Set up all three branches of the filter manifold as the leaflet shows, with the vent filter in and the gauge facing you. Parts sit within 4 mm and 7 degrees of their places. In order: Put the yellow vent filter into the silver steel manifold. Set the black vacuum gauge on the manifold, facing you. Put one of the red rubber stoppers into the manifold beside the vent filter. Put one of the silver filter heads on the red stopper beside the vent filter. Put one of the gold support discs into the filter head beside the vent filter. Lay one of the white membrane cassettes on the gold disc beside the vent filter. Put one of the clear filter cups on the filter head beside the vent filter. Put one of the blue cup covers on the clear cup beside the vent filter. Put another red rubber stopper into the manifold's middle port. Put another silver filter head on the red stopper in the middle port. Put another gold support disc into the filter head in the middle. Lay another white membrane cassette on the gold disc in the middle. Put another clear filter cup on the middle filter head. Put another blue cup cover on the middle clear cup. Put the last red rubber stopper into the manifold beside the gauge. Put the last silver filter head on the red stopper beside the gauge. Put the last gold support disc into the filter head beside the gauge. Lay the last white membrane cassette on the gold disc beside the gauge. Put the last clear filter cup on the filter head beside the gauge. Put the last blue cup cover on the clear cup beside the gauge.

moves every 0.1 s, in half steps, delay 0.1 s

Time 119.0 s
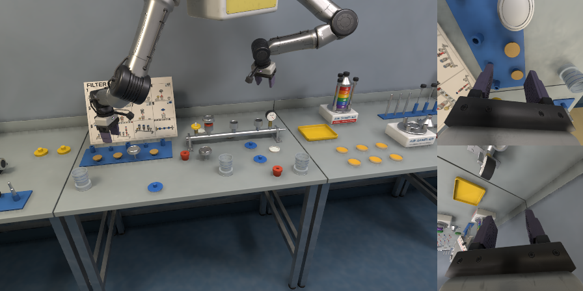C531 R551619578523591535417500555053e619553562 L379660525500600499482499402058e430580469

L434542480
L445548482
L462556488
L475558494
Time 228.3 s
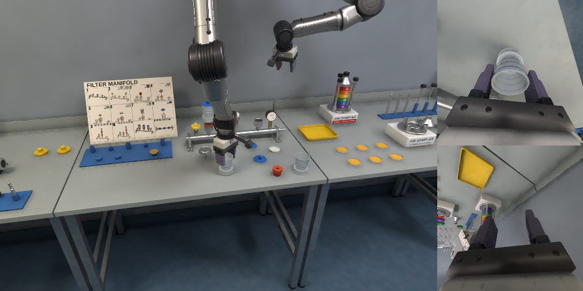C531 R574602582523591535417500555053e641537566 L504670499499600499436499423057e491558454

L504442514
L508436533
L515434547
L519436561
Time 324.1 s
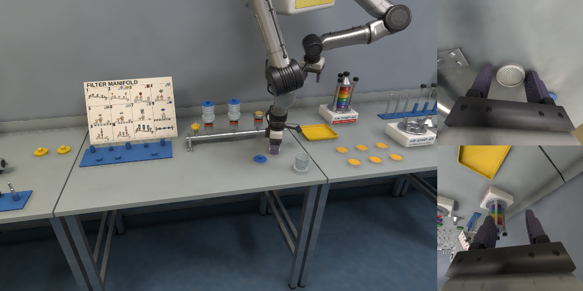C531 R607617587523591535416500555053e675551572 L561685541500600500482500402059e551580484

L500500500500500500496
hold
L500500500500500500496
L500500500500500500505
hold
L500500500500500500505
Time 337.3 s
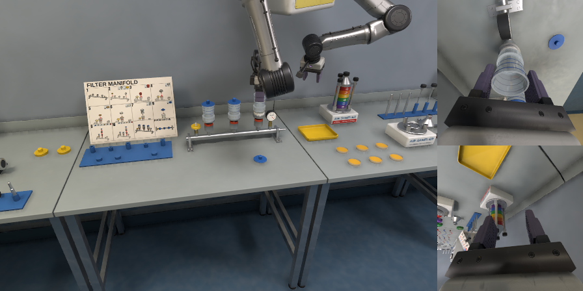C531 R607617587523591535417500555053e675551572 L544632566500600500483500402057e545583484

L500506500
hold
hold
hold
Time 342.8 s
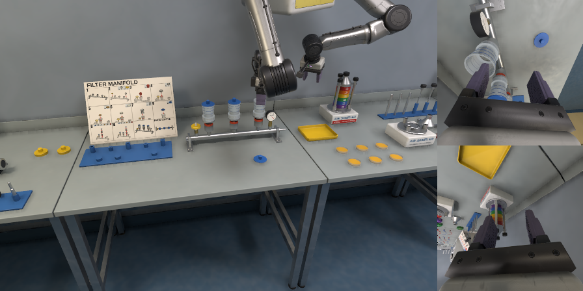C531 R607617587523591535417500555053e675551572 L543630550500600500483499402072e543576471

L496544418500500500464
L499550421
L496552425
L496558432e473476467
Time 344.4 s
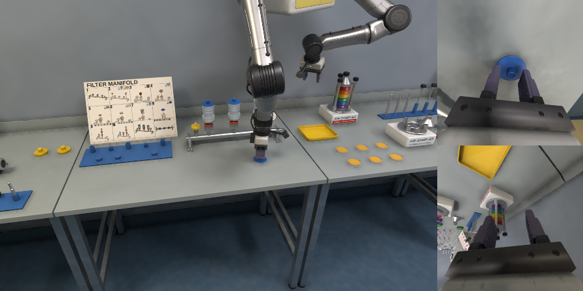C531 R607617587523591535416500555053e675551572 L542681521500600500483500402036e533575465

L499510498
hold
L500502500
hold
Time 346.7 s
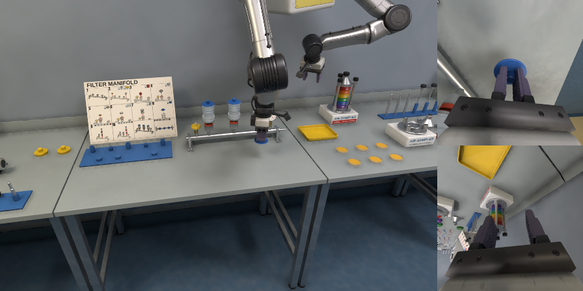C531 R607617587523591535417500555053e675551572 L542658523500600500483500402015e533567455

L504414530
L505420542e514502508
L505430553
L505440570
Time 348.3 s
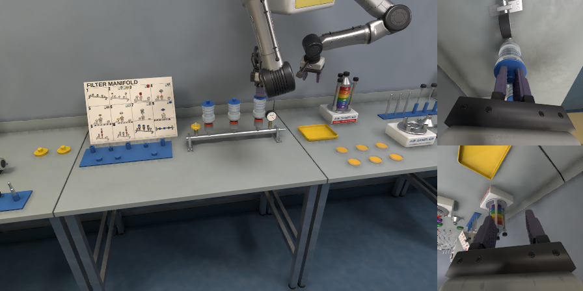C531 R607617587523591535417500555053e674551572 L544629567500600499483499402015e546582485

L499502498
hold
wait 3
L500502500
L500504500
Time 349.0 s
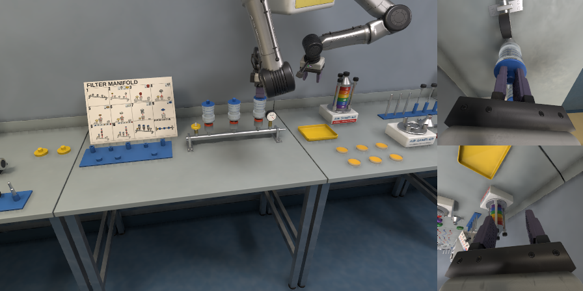C531 R607617587523591535417500555053e674551572 L544629567500600500483500402015e546582485

L500504500
L500504500
L500504500
L500504500
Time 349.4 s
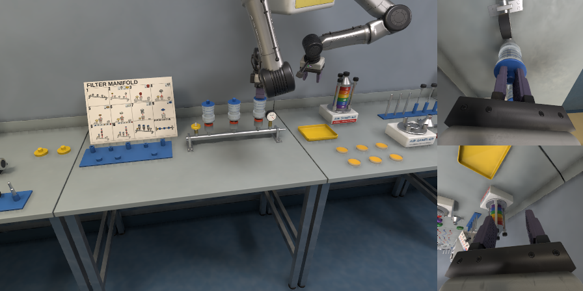C531 R607617587523591535416500555053e674551572 L544630567500600499483499402015e545582485

L498504501
L498504501
L500504500
hold
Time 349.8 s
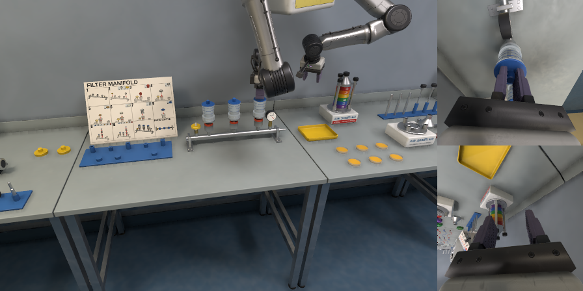C531 R607617587523591535416500555053e674551572 L544631567500600500483499402015e545582485

L500502500
L500502500
L500502500
L500502500
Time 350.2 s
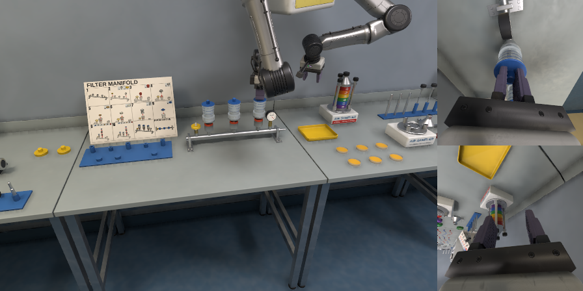C531 R607617587523591535417500555053e674551572 L544632567500600500483500402015e545582485

L500504500
hold
L500500500
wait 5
L500500500500500500521
hold
L499500498
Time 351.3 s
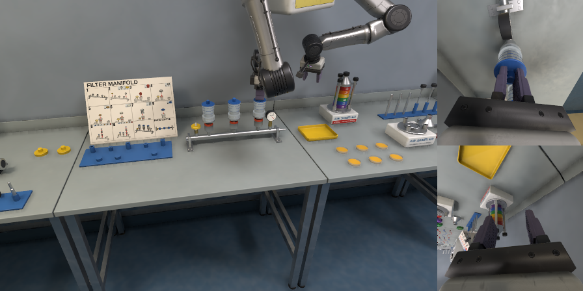C531 R607617587523591535417500555053e674551572 L544632567500600500483500402015e545582485

hold
L500500500
hold
hold
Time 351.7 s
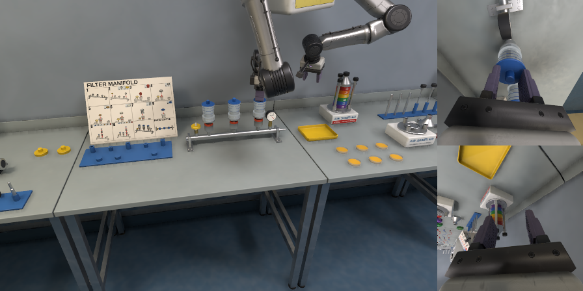C531 R607617587523591535417500555053e674551572 L544632567500600500483500402036e545582485

hold
L500484500
L501470497
L497468480
L494472459
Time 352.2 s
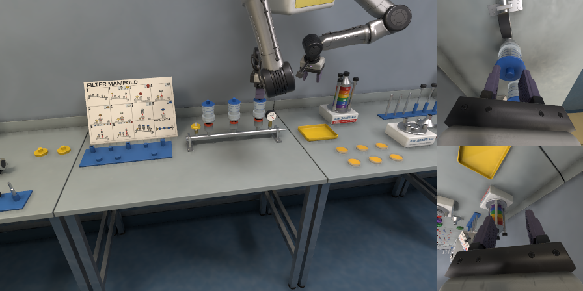C531 R607617587523591535417500555053e674551572 L544629567500600500483500402036e546582485

L488478439
L484486428501504502500
L483494426501510502500
L483498431502514503500e454468429
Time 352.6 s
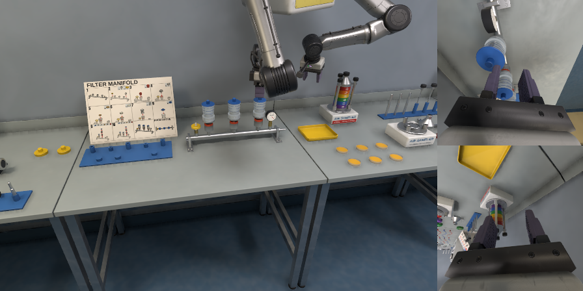C531 R607617588523591535417500555053e675551572 L542624555499600500481500402036e544577472

L483500442505520504500
L484500451505528504540
L483500457506530506540
L483502457506530506540
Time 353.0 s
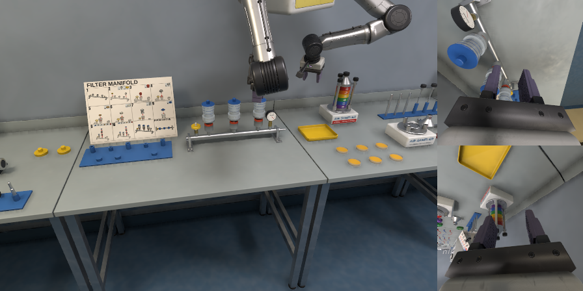C531 R607617587523591535417500555053e675551572 L538623541497600503466502406036e533570459

L483502457506532506540
L481504458506532506540
L482504455506530506537
L483504454506530506500
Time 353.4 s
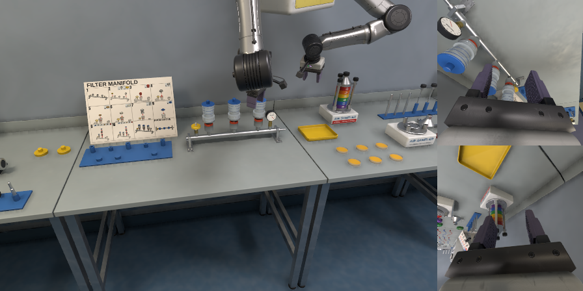C531 R607617587523591535417500555053e675551572 L534624532494599509445504417066e520563449

L484504456506532506500
L483504457506532506500
L483504457506530506500e435456479
L482502455506530506500
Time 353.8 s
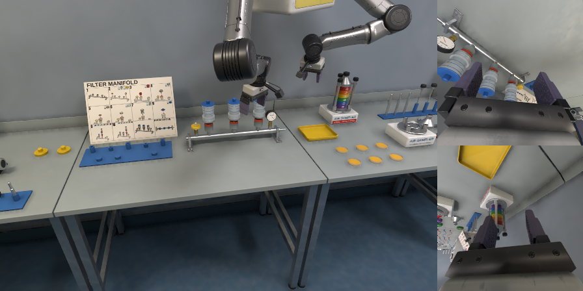C531 R607617587523591535417500555053e675551572 L530625522492599515427505432094e507553442

L480502456506530506500
L481502453506532506500
L482500455506532506500
L481502458506530506500
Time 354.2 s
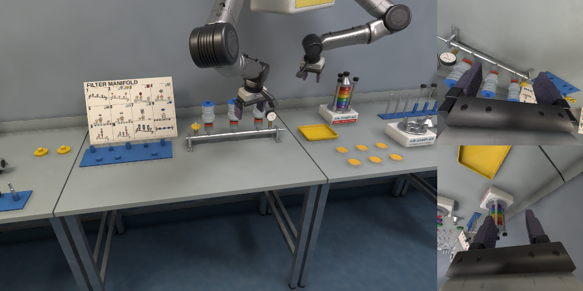C531 R607617587523591535416500555053e674551572 L526625512492597522413504452094e494543438

L483504457506530506500
L484504456505530504500
L488502465505524504500
L490502476502518503500
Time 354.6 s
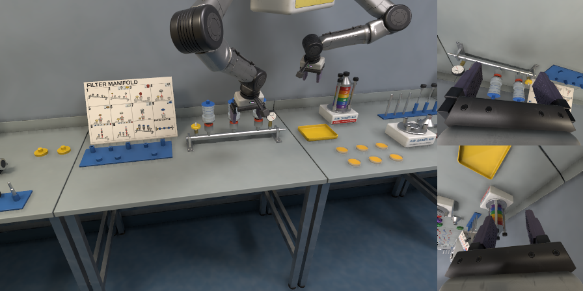C531 R607617587523591535417500555053e674551572 L523626502494596528404502473094e484534437

L494500483502514503500
L494500487504510502500
L495500489501506502500
L496500493500504500500
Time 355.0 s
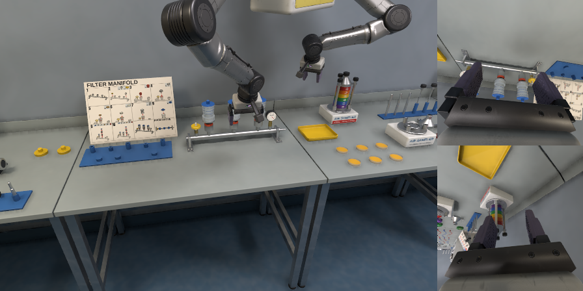C531 R607617587523591535416500555053e674551572 L521626498495595531401500485094e481530437

L498500497500504500500
L499500494
hold
hold
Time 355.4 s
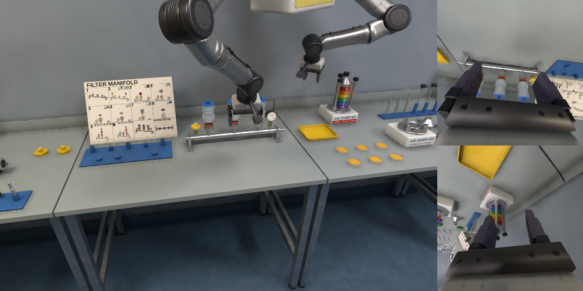C531 R607617587523591535416500555053e674551572 L520626497496595531401500487094e480529437

hold
hold
hold
hold
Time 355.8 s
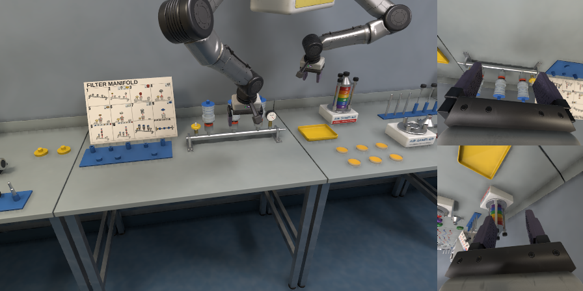C531 R607617587523591535417500555053e674551572 L520626496496595531401500487094e480529437

hold
hold
hold
hold
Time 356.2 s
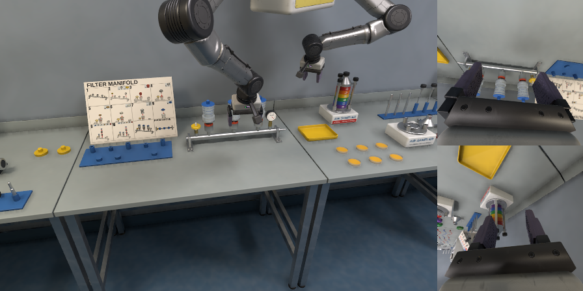C531 R607617587523591535417500555053e674551572 L520626496496595531401500487094e480529437

done
